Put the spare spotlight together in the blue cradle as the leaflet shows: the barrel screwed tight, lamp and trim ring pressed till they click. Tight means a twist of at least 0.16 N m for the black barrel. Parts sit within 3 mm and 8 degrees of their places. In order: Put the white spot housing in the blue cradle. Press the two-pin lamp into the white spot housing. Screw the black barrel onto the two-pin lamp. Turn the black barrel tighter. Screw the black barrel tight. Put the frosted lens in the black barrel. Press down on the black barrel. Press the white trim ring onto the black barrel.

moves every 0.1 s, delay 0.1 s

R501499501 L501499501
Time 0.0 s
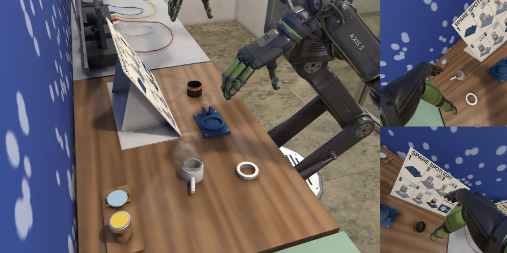C539 R496588500500600500401500485096t515488623i521606624m504606625r487607622l472604602e508553579 L529596404500600500599500515096t515512623i521394624m504394625r487393622l472396602e608596397

hold
Li501500500r500511501l500502501
Li502500500m501500500r500542494l502524507
Lm502500500r502564467l506554496
Li502500500r503552448l507562468
Lr502523454l504539454
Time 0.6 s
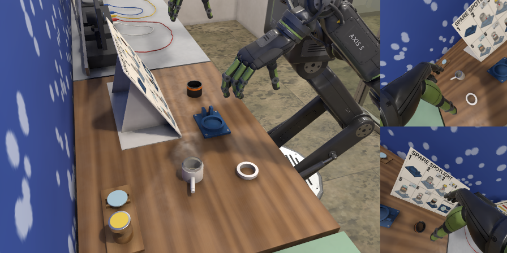C539 R496588500500600500401500485096t515488623i521606624m504606625r487607622l472604602e508553579 L529596404500600500599500515096t515512623i523395624m506394625r489456592l477449599e608596397

Lr501504475l502512462
hold
Lr500501497
L496501502500498500500r500500498l500500498
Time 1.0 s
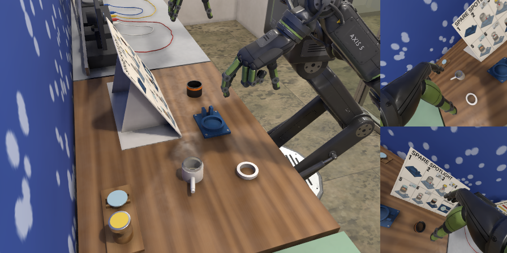C539 R496588500500600500401500485096t515488623i521606624m504606625r487607622l472604602e508553579 L529596404500600500599500515096t515512623i524395624m506394625r490460567l479461561e608596397

L489506501500496500500t500499500m500501500
L481513501500494500500
L475519499500491500500i500502501
L472523499499489500500t500499501m500502500
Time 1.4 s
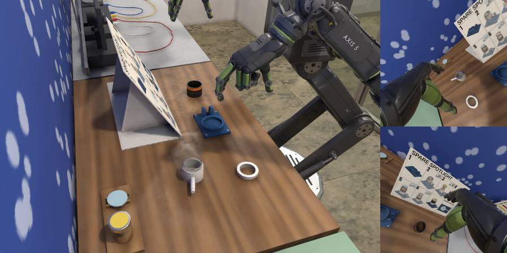C539 R496588500500600500401500485096t515488623i521606624m504606625r487607622l472604602e508553579 L521601404501600501597499524096t515511623i524395624m506395625r490460566l478461560e607593397

L472525500499489501500t500498501i500503501m500503500
L473526500500490501500
L475527499500491501500t500499500i500501500
L478528500500492501500t500497501i500501500m500502500
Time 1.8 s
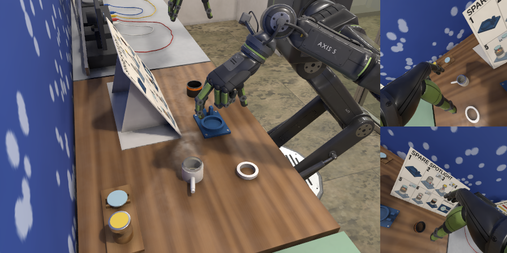C539 R496588500500600500401500485096t515488623i521606624m504606625r487607622l472604602e508553579 L510611403501600500593499537096t515510624i524398625m506397625r490460566l478461560e603585396

L481528501500492501500t500491502i500504501m500505500r500499498l501500498
L483528500499493501500t500495501i500502500m500502500r500499500l501500499
L484529500499494501500t500490502i500505501m500504501r500500498l501500498
L486530499500494500500t500499500i500501500m500502500r500500501l500500501
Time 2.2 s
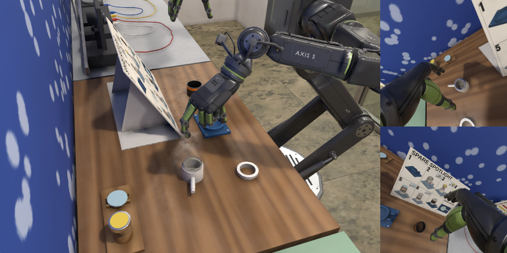C539 R496588500500600500401500485096t515488623i521606624m504606625r487607622l472604602e508553579 L502624402500600500588500547087t515503625i524401626m506401625r490459565l479461559e597578396

L488531499500494500500t500490501i500505501m500508500r500500499l500500499
L490530499500495501500t500502498i500502499m501503499r500500502l500500501e484497501
L493527499500497501500r500500501
L495521500500498501500t500504498i500500499m500499500
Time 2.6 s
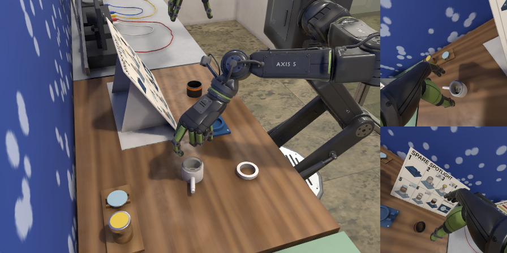C539 R496588500500600500401500485096t515488623i521606624m504606625r487607622l472604602e508553579 L496638402501600500584499554077t515498625i524406626m506406625r490460565l479461559e590575397

L497513501t500498500m500502500
L499506502t499500500i500501500m500500501
Lt500501500
L501499501m500499500
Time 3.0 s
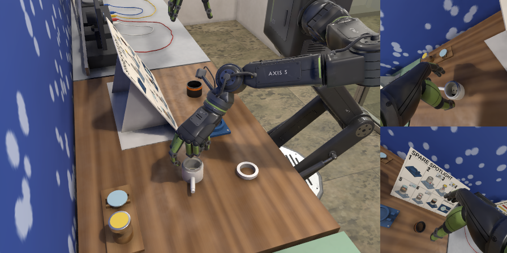C539 R496588500500600500401500485096t515488623i521606624m504606625r487607622l472604602e508553579 L495644402500600500584500555079t515500624i524406625m506406626r490460566l479461559e588575397

hold
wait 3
L501497502500499500500
hold
hold
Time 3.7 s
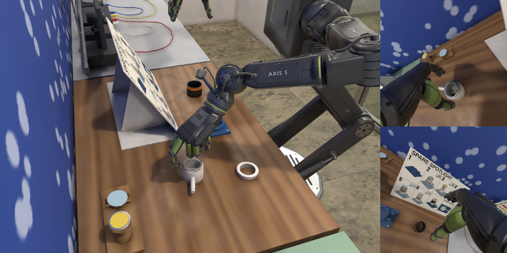C539 R496588500500600500401500485096t515488623i521606624m504606625r487607622l472604602e508553579 L495644402500600501583500555080t515501624i524406625m506406625r490460566l479461559e588575397

L501498501
hold
L501499501
L501502501
L501506501t500498500i500501500m500501500
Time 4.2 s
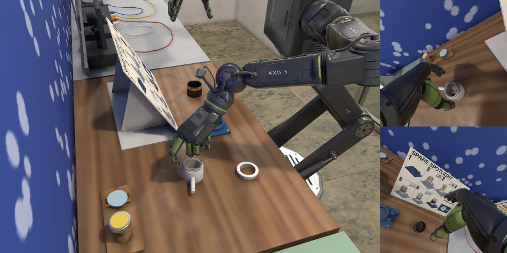C539 R496588500500600500401500485096t515488623i521606624m504606625r487607622l472604602e508553579 L495644402500600500583500555080t515501624i524406625m506406625r490460566l479461559e588575397

L502511501t500499500
L502514501t500498500e495497501
L501514501t500494500i500503500m500503500r500500499l500500499e492494502
L500513501t500498500i500501500m500501500r500500501l500500501
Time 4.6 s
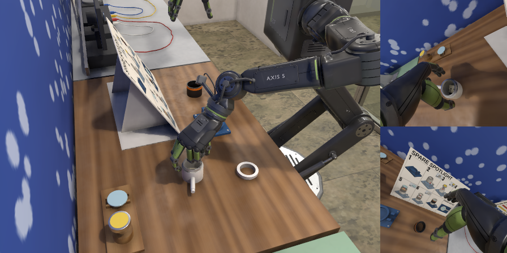C539 R496588500500600500401500485096t515488623i521606624m504606625r487607622l472604602e508553579 L495650402500600501583500555076t515498624i524407625m506407625r490460566l479461559e586574397

L501512501t500494500i500503500m500503500r500500499l500500499
L502510501t500502500i501500500m500501500r500500501l500500501
L502507501i501500500e496497501
L501504501i500499500m500499500e494494502
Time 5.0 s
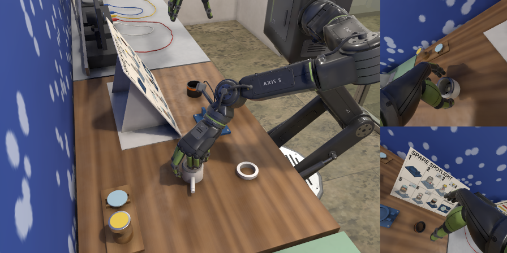C539 R496588500500600500401500485096t515488623i521606624m504606625r487607622l472604602e508553579 L496655402500600501583500555073t515496624i524409625m506409625r490460566l478461560e584574398

hold
L501499501
Lt500499500i500501500m500501500
Lt500488500i500512500m500512500
hold
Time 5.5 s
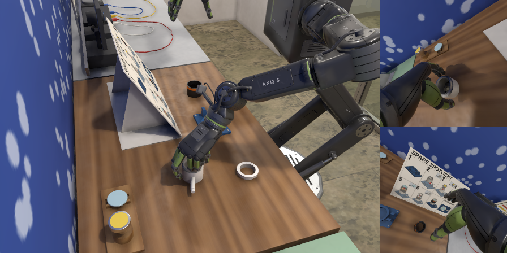C539 R496588500500600500401500485096t515488623i521606624m504606625r487607622l472604602e508553579 L496656402500600501583500555073t515497624i524409625m506409625r490460566l478461560e583573398

Lt500488500i500512500m500512500
Lt500498500i500501500m500501500r500500499l501500499
Lt500490499i499503500m500503499r500500497l501500498
Lt501482498i499506499m500506498l501500497
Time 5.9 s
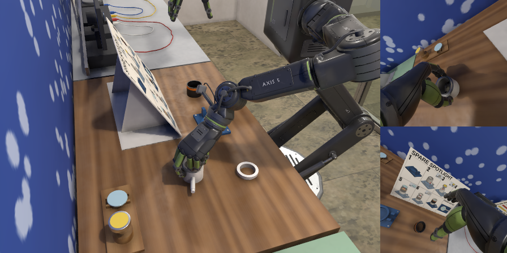C539 R496588500500600500401500485096t515488623i521606624m504606625r487607622l472604602e508553579 L496656402500600500583500555053t515487624i524419626m506419625r490460565l479461559e583573398

Lt501480497i499508499m500508498r500500497
Lt502479497i499512499m500511498r500500497l501500497
Li499512499r500500497
Lm500511498r500500497l500500498
Lr500500497l500500498
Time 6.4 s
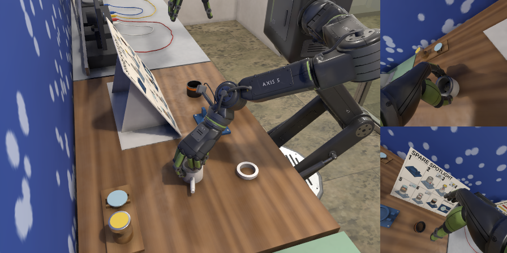C539 R496588500500600500401500485096t515488623i521606624m504606625r487607622l472604602e508553579 L496656402500600500583500555052t515486624i524420626m506420625r490460561l479461555e583573398

hold
Lr500499497l500499498
L501492502499501500500
L501482502499503500500
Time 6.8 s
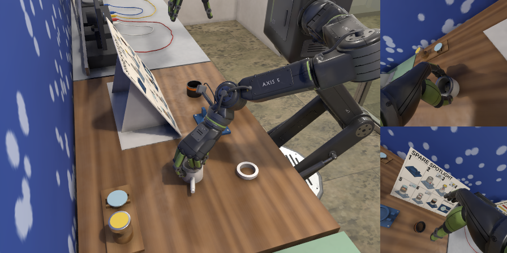C539 R496588500500600500401500485096t515488623i521606624m504606625r487607622l472604602e508553579 L496655402500600500584500555052t515486624i524420626m506420625r491459558l479460553e583572398

L502477503500505500500r499499499l500499499
L504479505500508500500
L504484506500511500500
L504488506500512500500t501479497r500499499l500499499
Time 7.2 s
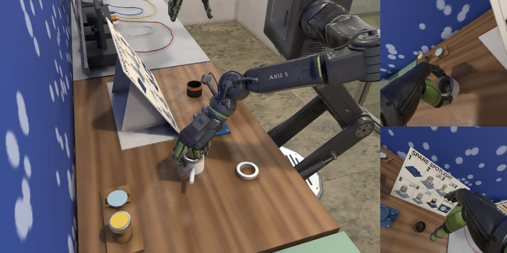C539 R496588500500600500401500485096t515488623i521606624m504606625r487607622l472604602e508553579 L497646403500600500590500543052t515486624i524420626m506420625r490459557l478459552e589573397

L504490507500513500500
L505492509500513500500
L505492510500514500500
R501499502 L505492510500515500500
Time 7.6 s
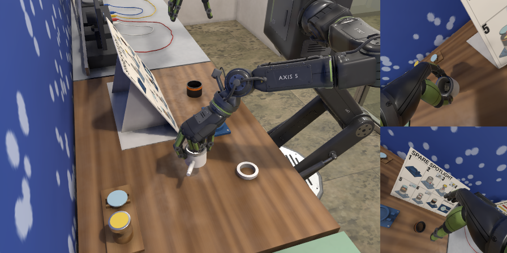C539 R496588500500600500401500485096t515488623i521606624m504606625r487607622l472604602e508553579 L498643407500600500597500523052t515486625i524420626m506420625r490458556l478458551e594576396

L505493510500516500500
L505494511500517500500
L505494511500517500500
L505494512500517500500
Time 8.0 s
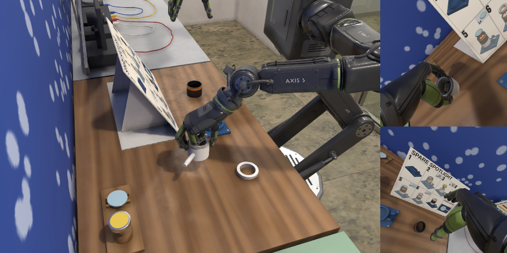C539 R496588500500600500401500485096t515488623i521606624m504606625r487607622l472604602e508553579 L500642411500600500600500498052t515486625i524420626m506420625r490458556l478458551e598579396

L505495512500518500500
L505496513500518500500
L505496513500518500500
L506496513500519500500
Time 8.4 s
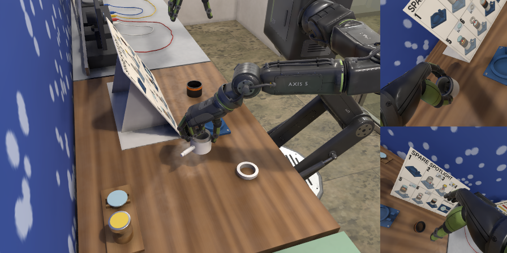C539 R496588500500600500401500485096t515488623i521606624m504606625r487607622l472604602e508553579 L502641416500600500597500475052t515486625i524420626m506420625r490458556l478458551e598580396

L506496513500519500500
L506497513500518500500
L505497513500518500500
L505498513501518500500t501480497i499510499r500499500
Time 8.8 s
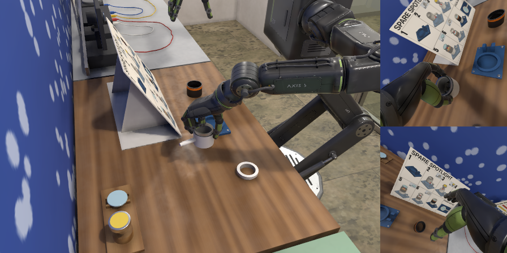C539 R496588500500600500401500485096t515488623i521606624m504606625r487607622l472604602e508553579 L504640421500600500586500449052t515486625i524420626m506420625r490458556l478458551e597578396

L505498512500518500500
L504498512500517500500
L504498513500517500500
L505499512500517500500
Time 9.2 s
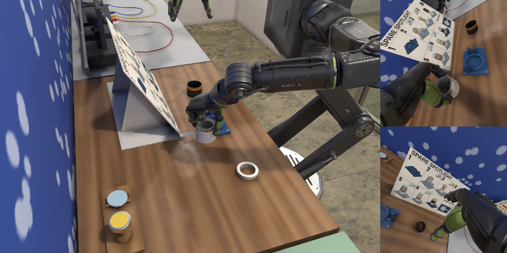C539 R496588500500600500401500485096t515488623i521606624m504606625r487607622l472604602e508553579 L506640426500600500569500428052t515487625i524420626m506420625r490457556l478458551e592575396

L505499512500516500500
L504498512500516500500
L503498513500516500500
L503499513500516500500
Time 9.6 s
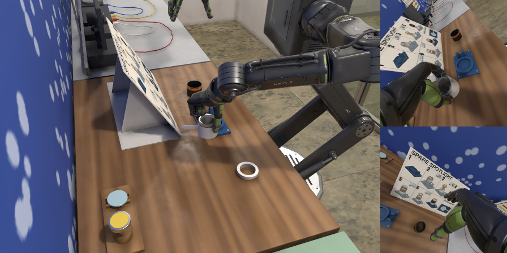C539 R496588500500600500401500485096t515488623i521606624m504606625r487607622l472604602e508553579 L507640431500600500550500413052t515487625i524420626m506420625r490457556l478458551e587572397

L504499513500516500500
L504498513500516500500
L503498514500516500500
L503499514500516500500
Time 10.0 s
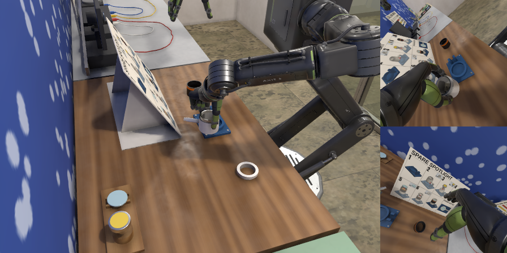C539 R496588500500600500401500485096t515488623i521606624m504606625r487607622l472604602e508553579 L508640436500600500527500404052t515487625i524420626m506420625r490457556l478458551e581570399

L504499513500516500500
L503499513500516500500
L503499513500516500500
L503499513500516500500
